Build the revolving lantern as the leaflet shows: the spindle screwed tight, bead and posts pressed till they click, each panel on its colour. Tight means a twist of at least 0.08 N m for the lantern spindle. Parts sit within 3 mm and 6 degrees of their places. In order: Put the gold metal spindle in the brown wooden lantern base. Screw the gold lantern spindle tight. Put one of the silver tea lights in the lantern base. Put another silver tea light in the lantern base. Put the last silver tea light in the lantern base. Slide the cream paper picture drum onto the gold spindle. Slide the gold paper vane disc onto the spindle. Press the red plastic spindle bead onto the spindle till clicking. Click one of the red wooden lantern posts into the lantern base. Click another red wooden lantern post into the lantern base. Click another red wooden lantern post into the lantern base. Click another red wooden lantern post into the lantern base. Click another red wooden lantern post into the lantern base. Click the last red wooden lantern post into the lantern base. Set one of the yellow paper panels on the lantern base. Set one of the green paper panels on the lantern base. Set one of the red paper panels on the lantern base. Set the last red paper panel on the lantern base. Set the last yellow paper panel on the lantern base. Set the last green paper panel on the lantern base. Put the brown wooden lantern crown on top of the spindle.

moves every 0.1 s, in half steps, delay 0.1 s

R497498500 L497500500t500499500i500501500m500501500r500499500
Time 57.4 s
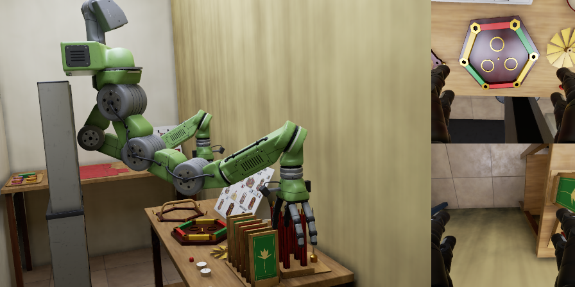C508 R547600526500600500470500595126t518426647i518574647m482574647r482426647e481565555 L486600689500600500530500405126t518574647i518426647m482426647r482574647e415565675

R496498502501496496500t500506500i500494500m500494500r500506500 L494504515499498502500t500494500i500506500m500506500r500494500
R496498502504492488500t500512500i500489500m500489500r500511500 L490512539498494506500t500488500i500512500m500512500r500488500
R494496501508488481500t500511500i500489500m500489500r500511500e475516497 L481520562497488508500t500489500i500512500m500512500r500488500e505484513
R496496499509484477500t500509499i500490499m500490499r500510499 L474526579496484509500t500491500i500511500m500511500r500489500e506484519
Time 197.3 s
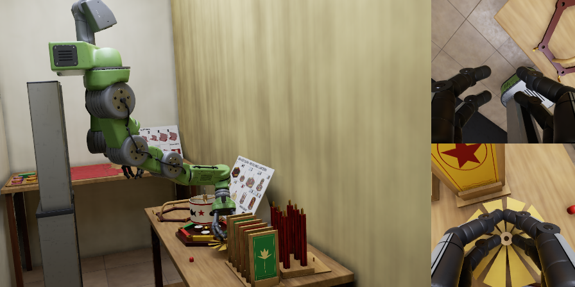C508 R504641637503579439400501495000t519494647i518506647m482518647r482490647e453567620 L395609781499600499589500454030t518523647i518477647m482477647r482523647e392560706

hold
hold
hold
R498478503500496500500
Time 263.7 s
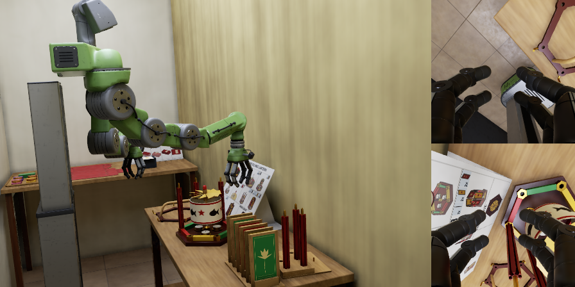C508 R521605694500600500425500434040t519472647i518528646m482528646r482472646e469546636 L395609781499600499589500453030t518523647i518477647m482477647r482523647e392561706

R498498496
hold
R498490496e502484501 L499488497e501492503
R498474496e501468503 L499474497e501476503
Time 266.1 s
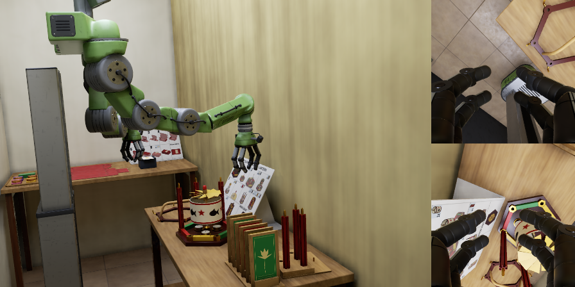C508 R531587672500600501425501434040t519472647i518528646m482528646r482472646e471533623 L395588781499600499589500453030t518523647i518477647m482477647r482523647e392539706

R537516401
R539514403
R542514405
R544512409
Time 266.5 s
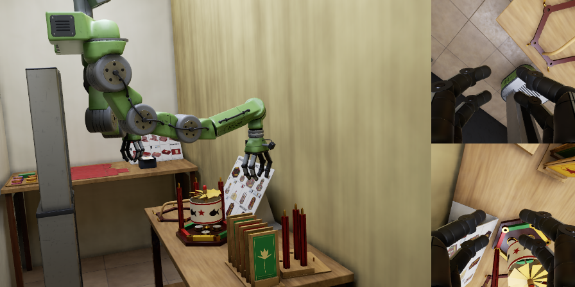C508 R540590651500600501425501434040t519472647i518528646m482528646r482472646e473537612 L395588781500600499589500453030t518523647i518477647m482477647r482523647e392539706

R543512410
R539510413
R537508411
R537510409
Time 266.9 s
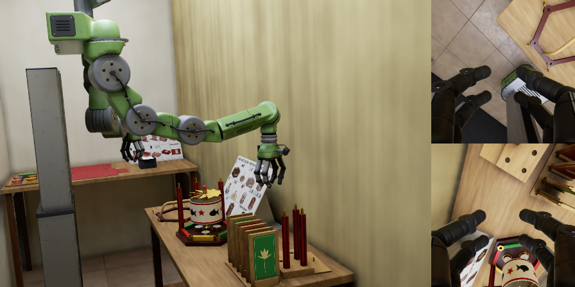C508 R549593633500600501425500434040t519472646i518528646m482528646r482472646e477537604 L395588781499600499589500453030t518523647i518477647m482477647r482523647e392539706

R536512406
R536514406
R536516410
R528520425
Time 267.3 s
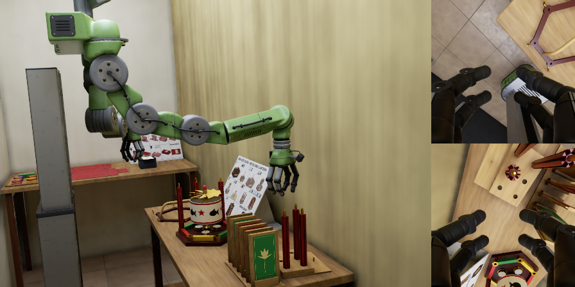C508 R557596613500600501425500434040t519472646i518528646m482528646r482472646e482536596 L395588781500600499589500453030t518523647i518477647m482477647r482523647e392539706

R519524445
R510528468
R504530488
R500522497
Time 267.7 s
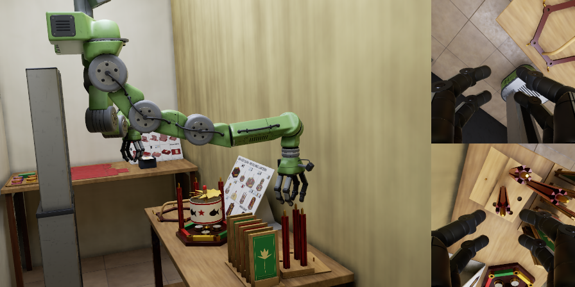C508 R561603606500600501425500434040t519472646i518528646m482528646r482472646e485535593 L395587781499600499589500453030t518523647i518477647m482477647r482523647e392539706

R497510500
R498502499
hold
hold
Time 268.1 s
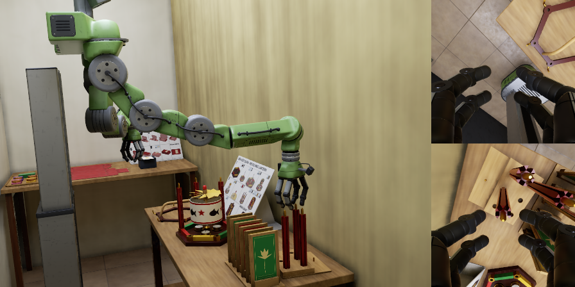C508 R561604606500600501425500434040t519472646i518528646m482528646r482472646e485536593 L395588781499600499589500453030t518523647i518477647m482477647r482523647e392539706

R498498499
hold
hold
hold
R497500501
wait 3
